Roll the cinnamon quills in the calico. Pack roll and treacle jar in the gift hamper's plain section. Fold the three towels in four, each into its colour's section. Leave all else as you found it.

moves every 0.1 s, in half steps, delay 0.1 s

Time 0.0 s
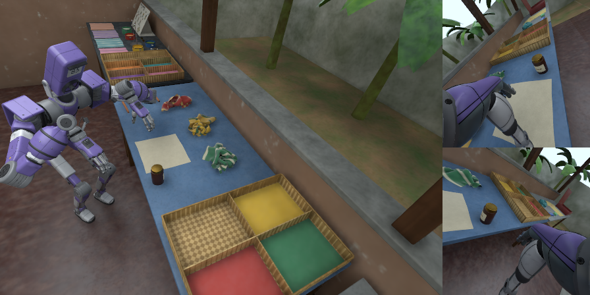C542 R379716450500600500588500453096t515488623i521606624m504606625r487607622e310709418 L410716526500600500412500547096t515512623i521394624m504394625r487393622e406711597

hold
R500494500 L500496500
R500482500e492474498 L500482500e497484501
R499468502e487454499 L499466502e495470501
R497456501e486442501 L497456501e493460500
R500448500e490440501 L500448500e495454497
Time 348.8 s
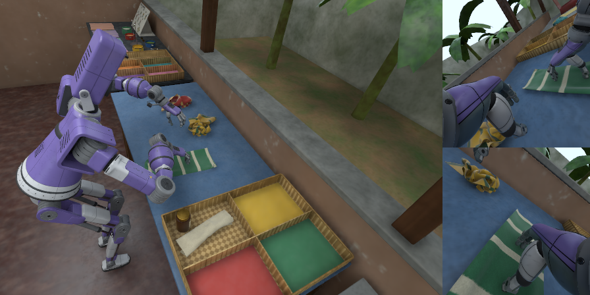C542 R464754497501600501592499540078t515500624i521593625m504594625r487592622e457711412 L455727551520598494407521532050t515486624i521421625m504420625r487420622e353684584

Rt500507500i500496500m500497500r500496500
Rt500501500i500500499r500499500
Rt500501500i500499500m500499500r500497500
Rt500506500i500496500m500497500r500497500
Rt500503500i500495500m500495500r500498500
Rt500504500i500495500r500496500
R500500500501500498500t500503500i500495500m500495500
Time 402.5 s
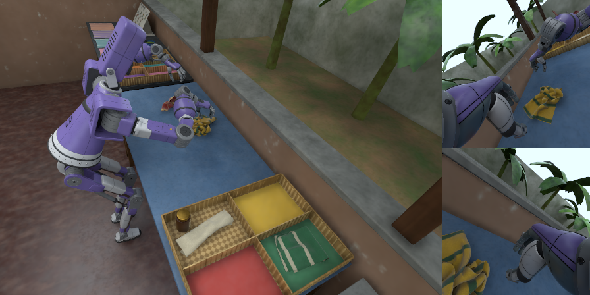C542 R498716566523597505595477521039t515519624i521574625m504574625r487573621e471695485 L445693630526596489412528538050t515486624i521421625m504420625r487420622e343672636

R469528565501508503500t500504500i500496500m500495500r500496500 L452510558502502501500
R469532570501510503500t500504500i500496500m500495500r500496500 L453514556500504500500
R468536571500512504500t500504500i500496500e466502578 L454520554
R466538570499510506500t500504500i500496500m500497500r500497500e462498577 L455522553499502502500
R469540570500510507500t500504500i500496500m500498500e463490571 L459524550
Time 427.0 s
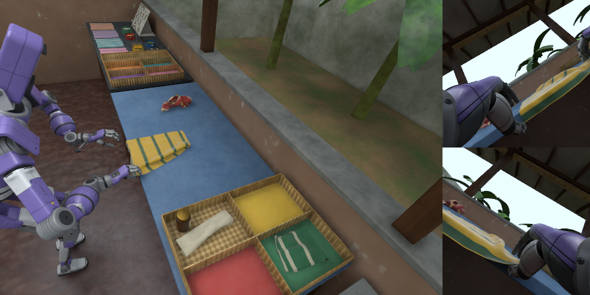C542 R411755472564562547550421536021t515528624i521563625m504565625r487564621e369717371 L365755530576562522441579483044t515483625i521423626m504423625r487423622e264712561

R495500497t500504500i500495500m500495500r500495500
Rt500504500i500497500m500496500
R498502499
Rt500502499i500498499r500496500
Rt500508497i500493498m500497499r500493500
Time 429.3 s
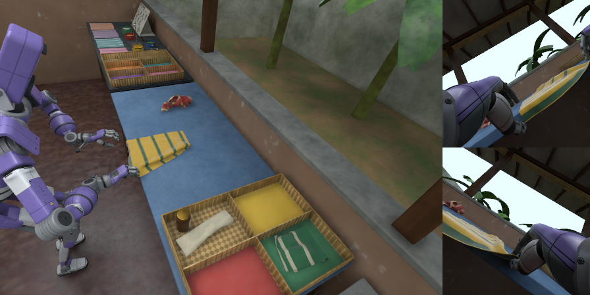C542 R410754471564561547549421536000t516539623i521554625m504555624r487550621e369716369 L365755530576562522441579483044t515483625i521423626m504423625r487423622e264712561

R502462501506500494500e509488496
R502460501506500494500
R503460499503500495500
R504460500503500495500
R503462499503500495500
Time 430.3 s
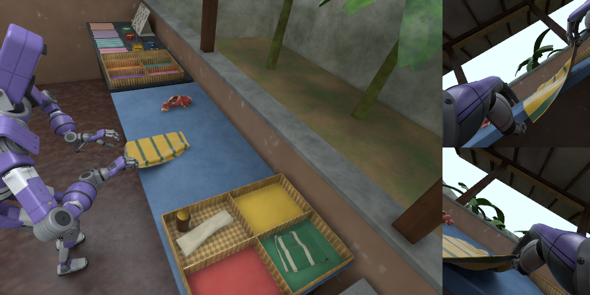C542 R411737471568553550543415532000t516539623i521554625m504555624r487550621e371711366 L365755530576562522441579483044t515483625i521423626m504423625r487423622e264712562

R500502500500500500500
hold
hold
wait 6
L505504491501500498500t500501500m500499500r500499500
L514506480501500494500t500502500i500499500r500498500
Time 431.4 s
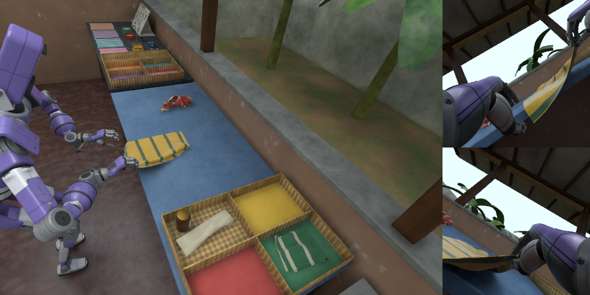C542 R412737471568553550543415531000t516539623i521554625m504555624r487550621e371711367 L365755530576561522441579483044t515483625i521423626m504423625r487423622e264713561

L524512467503500488500m500499500
L531514458504500486500i500498500m500499500
L535516451504500486500m500499500
L541516450505500484500t500501500m500498500r500499500e545550459
L540512456504500489500
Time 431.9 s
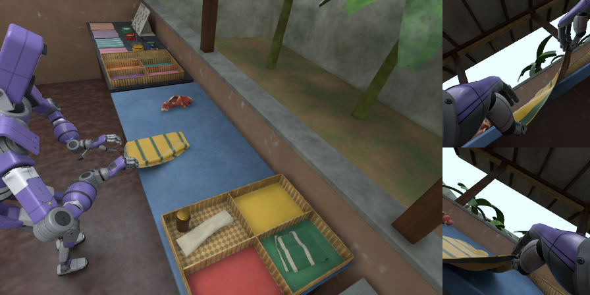C542 R412737471568553550543415531000t516539623i521554625m504555624r487550621e371711367 L372757521581553524449585485048t515485625i521422626m504422625r487421622e270723554

L538506467502500492500
L537504480
L538502490
L540500498
L543500502
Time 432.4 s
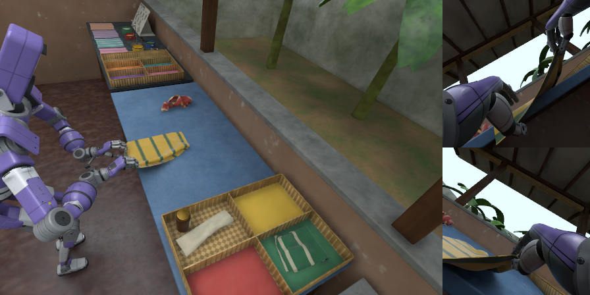C542 R411737471568553550543415531000t516539623i521554625m504555624r487550621e371711367 L382759514585547525455588487049t515485625i521421626m504420625r487421622e279730547

L536498502
L526496503t500499500i500502500m500502500r500502500
L511494504t501495500i500503500m500501500
L500490504t500497500m500502500
L495488509t500497500r500505500
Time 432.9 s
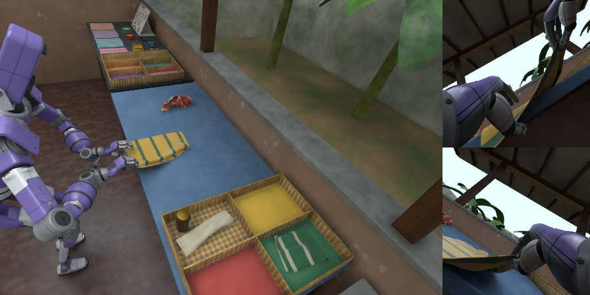C542 R412737471568553550543415531000t516539623i521554625m504555624r487550621e371711367 L390758514585547525455588486047t515484625i521423626m504422625r487422622e285731545

L494488510t500493499i500504500m500503500r500507500
L492492514t500499500i500501500m501500500r500502500e495488516
L489496515t500496499i500504499m500502499r500504500
L488498516t500502500i500501500m500503500r500498500
L486498520t500501500m500503500r500499500
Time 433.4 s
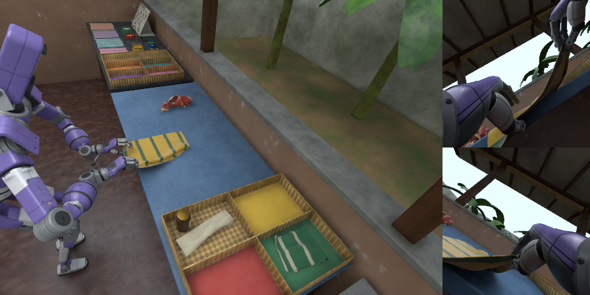C542 R412737471568553550543415531000t516539623i521554625m504555624r487550621e371711367 L388756517585547525455588487039t515479624i521426625m504423625r487427622e283729548

L485498521t500498500i500501500m500499500r500502500
L484500523t500492499i500504499m500500499r500504500
L482500522t500499500i500501500m500501500r500503500
L483500520t500497499i500503499m500503500r500503500
L486500520t500503501i500499501m500503501r500498500
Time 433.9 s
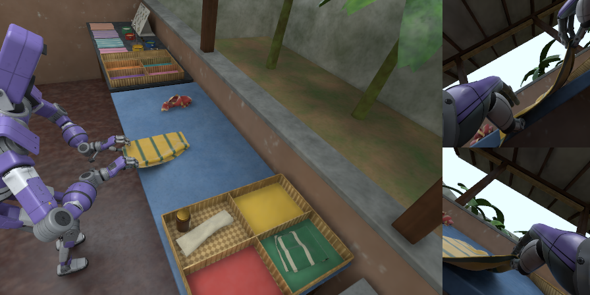C542 R412737471568553550543415531000t516539623i521554625m504555624r487550621e371711366 L384756523585547525455588487032t515474624i521430625m504425624r487430622e279726552

L489500519t500498500i500501500m500499500r500501500
L493500512t500502501i500500501m500501501r500498500
L495500509t500501500m500502500
hold
hold
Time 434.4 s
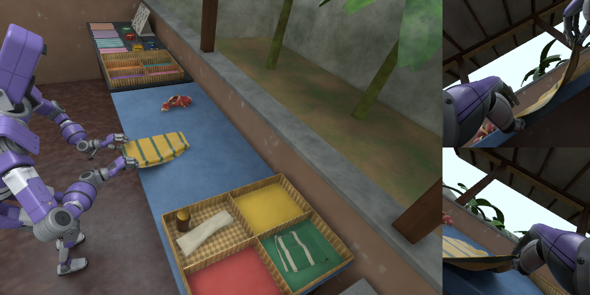C542 R412737471568553550543415531000t516539623i521554625m504555624r487550621e371711366 L381756527585547525455588487032t515476624i521430626m504429625r487429622e276724554

hold
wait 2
L498500499t500497500i500503500m500503500r500504500
L496502500i500504499m500501500r500507500
L494502499t500499500m500502500r500502500
L494504499t500496500i500506500m500505500r500505500
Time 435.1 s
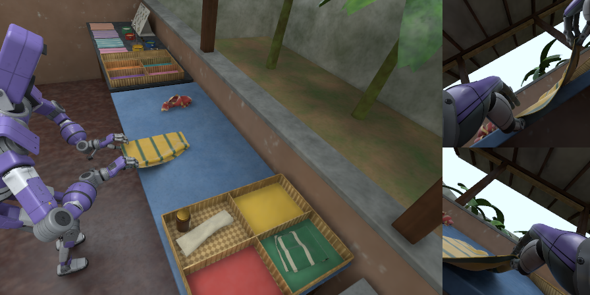C542 R412737471568553550543415531000t516539623i521554625m504555624r487550621e371711367 L381756527585547525455588487027t515475624i521434625m504431625r487434622e275724554

L492504498t500496500i500504500r500505500
L492504498t500493500i500504500m500507500
L492502498t500496500i500505500m500505500r500506500
L492504498t500496500m500505500r500506500
L495504497t500496500i500505500m500505500r500506500
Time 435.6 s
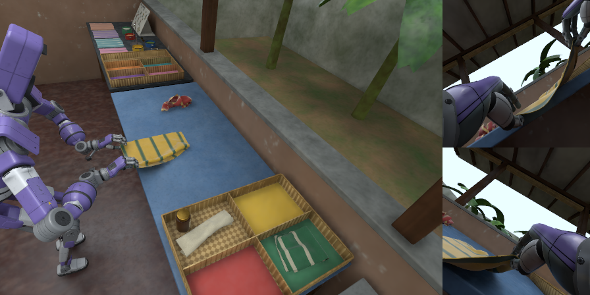C542 R412737471568553550543415531000t516539623i521554625m504555624r487550621e371711367 L379757526585547525455588487013t515468624i521441625m504440625r487441622e274724554

L497502498t500496500i500505500m500505500r500506500
L498500499t500496500i500505500m500505500r500506500
Lt500496500i500505500m500505500r500506500
Lt500496500i500506500m500505500r500506499
Lt500495500i500506499m500505500
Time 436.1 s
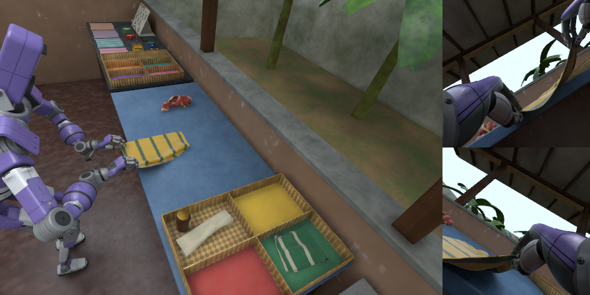C542 R412737471568553550543415531000t516539623i521554625m504555624r487550621e371711367 L378757526585547525455588487001t515463624i521447626m504446626r487449622e274724554

Lt500495500i500506499m500506500
Lt500493499m500506499
Lt500492498i499505498m500503498
Lt501484495i499509497m500506497
Lt502477492i498512495m501507496
Li499512495m501508496
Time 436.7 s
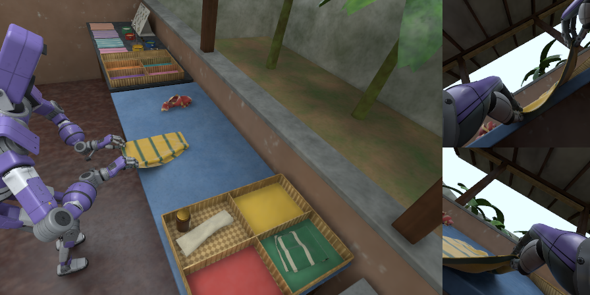C542 R412737471568553550543415531000t516539623i521554625m504555624r487550621e371711367 L378757526585547525455588487000t515464626i521450625m504449627r487452621e274724554

Lt502478492
R500498500 L500496500
R503496499 L501488503
R504492498 L503476506501500503500
R504488498499500502500 L507466509500500504500e502478520
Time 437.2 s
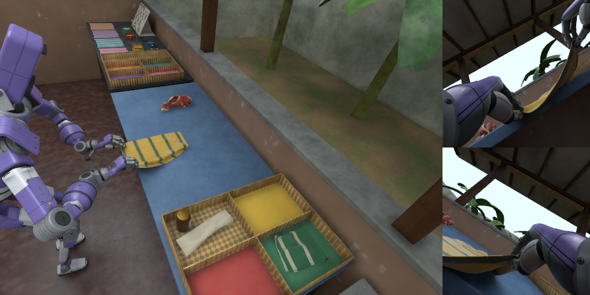C542 R412736471568553550543415531000t516539623i521554625m504555624r487550621e371711366 L378756526585547525455588486000t516461625i524450626m504450626r487452621e274723554

R505484499 L510456511499500506500
R506482497498500503500 L509448512498500508500
R506480497 L509440512498500508500
R508478498496500502500 L509438512498500508500
R510474499496500502500 L512438512498500508500
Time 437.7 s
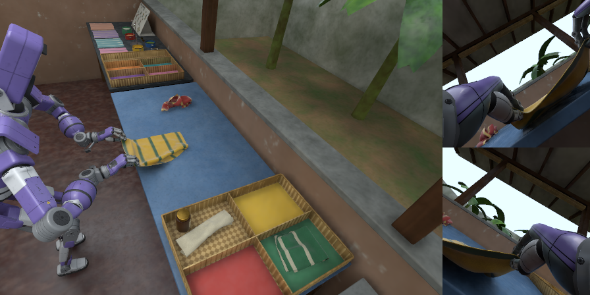C542 R413732470567555549545416532000t516539623i521554625m504555624r487550621e372708365 L380744529582553524450585485000t516461625i524450626m504450626r487453621e273717560

R510472499498500503500 L512438512498500508500
R507468500497500505500e514478496 L513436510498500508500e509464524
R508460502497500505500e517474498 L513432510498500508500e514462524
R508450502494500506500 L513430510498500508500e515464522
R510438503493500508500 L514422508497500510500
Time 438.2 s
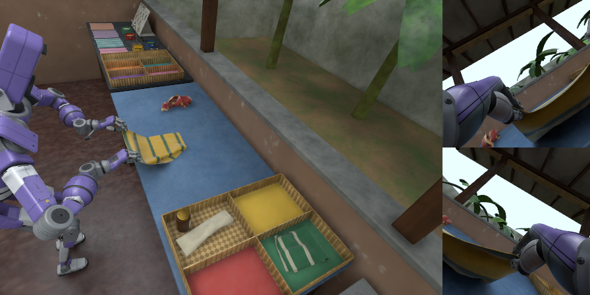C542 R415724470565559548548419535000t516539623i521554625m504555624r487550621e375703364 L383728532577559523443581484000t515461625i524450626m504450626r487453621e275708566

R511428504495500509500 L514418508497500510500
R513424505495500509500 L516418509497500510500
R511422504492500509500 L515418511496500511500
R511424504492500509500e525456508 L512420507496500511500e529452517
R509426505492500509500e524456510 L511422504498500511500e532452516
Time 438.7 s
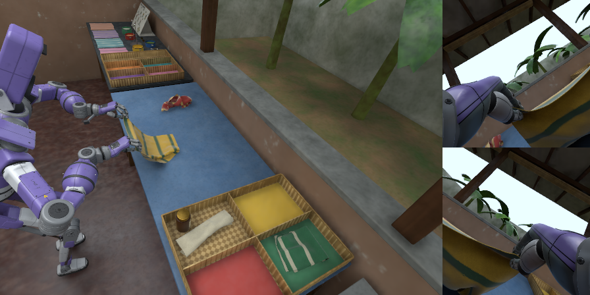C542 R418706471560566544554425539000t516539623i521554625m504555624r487550621e380694364 L387706534572567521436574481000t515461625i524450626m504450626r487453621e281698571

R510432503495500509500e521460512 L511430504498500511500
R509438505495500509500 L511434504497500510500
R509440505495500509500 L511438504497500510500
R510442506493500508500 L510442503497500510500
R510444506493500508500 L510444503497500510500
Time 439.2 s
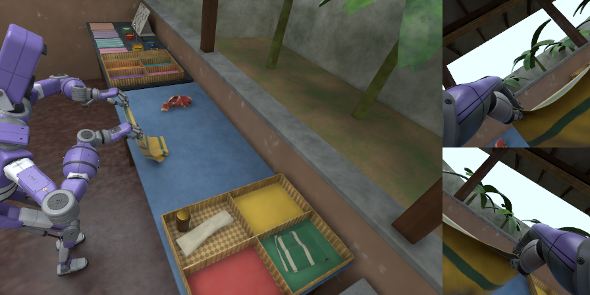C542 R420689472555574540560432543000t516539623i521554625m504554624r487550621e386684368 L390688535565574519429568479000t515461625i524450626m504450626r487453621e289688574

R509448505495500509500 L509446505498500508500
R510448503495500509500 L509448505498500508500e525462501
R508452502494500506500 L507452504498500508500
R505456503494500506500 L506456501498500508500
R504458505497500505500 L504460500498500508500
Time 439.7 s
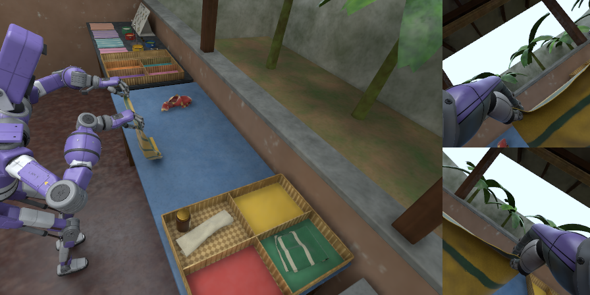C542 R423674473549580535564440547000t516539623i521554625m504554624r487550621e391675374 L392673536558580517424561478000t515461625i524450626m504450626r487453621e297677574

R503462502497500505500 L503464502499500506500
R502468501 L502468501500500504500
R500470500498500503500e505478507 L502470501
R500472500498500503500 L499472502498500503500
R498472499 L497472501
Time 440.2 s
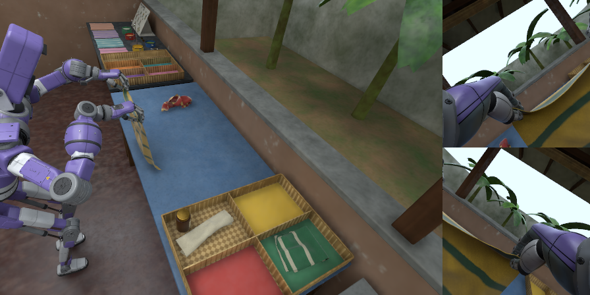C542 R423665474546582534566443549000t516539623i521554625m504554624r487550621e393671377 L393665537555582516421557477000t515461625i524450626m504450626r487453621e301673573

R498474499499500502500 L498474499498500503500
R498474499498500503500 L498474499
R498476499 L498476499501500503500
R497478498499500502500 L498478499501500503500
R498482499 L498482499
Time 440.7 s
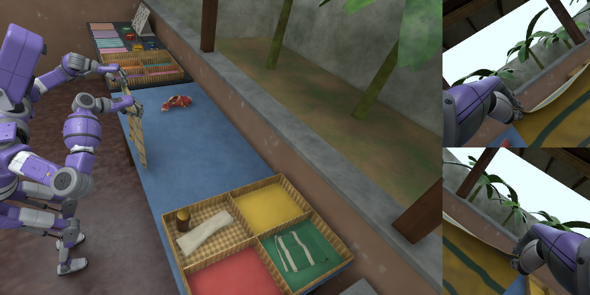C542 R423658474543584532568446549000t516539623i521554625m504554624r487550621e394667379 L392658536552584515419554477000t515461625i524450626m504450626r487453621e303669573

R498484499497500501500 L498484499499500502500
R498490499 L498490499
R498494499 L500494500
R500496500
hold
